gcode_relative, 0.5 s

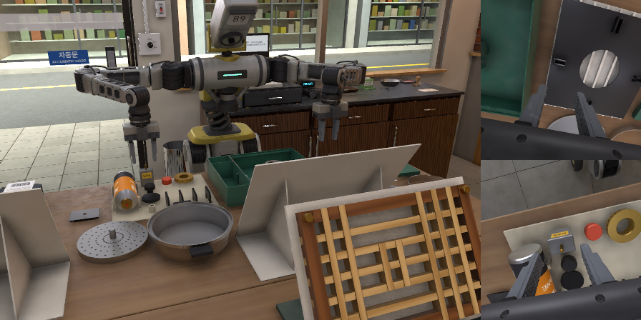R 297 -369 98, 0 0 -100, 0 100 0, 56. L 423 247 145, 0 0 -100, 1 100 0, 40. Base. Camera 1559 -443 564, -89 29 -36, 31 95 -1

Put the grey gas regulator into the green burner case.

T1 G91 G1 X0.8 Y1.4 Z-11.5
